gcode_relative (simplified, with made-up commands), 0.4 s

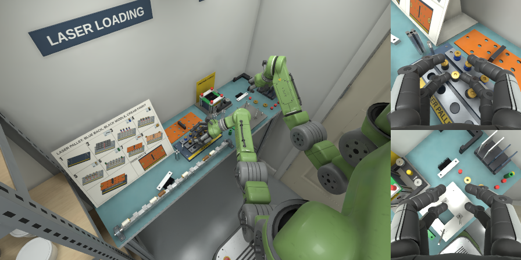R 594 -423 166, 39 -31 -87, -62 -78 0, 30, tips 19 -23 146, 18 23 147, -18 23 147, -18 -23 147. L 631 -18 45, 54 64 -55, 77 -64 1, 35, tips 18 26 147, 18 -26 147, -18 -17 148, -18 16 148. Base. Camera 151 381 874, 48 -40 -78, -64 -77 0

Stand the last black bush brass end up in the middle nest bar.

T1 G91 G1 X0.0 Y0.0 Z0.0 A0.0 B0.0 C0.0 S30.0
T2 G91 G1 X-2.9 Y0.6 Z18.8 A-1.5 B1.1 C0.5 S30.5
T2 M100 (thumb) 0.0 -2.8 0.1
T2 M100 (index) 0.0 3.1 0.1
T2 M100 (middle) 0.0 -5.1 0.0
T2 M100 (ring) 0.0 4.9 -0.1
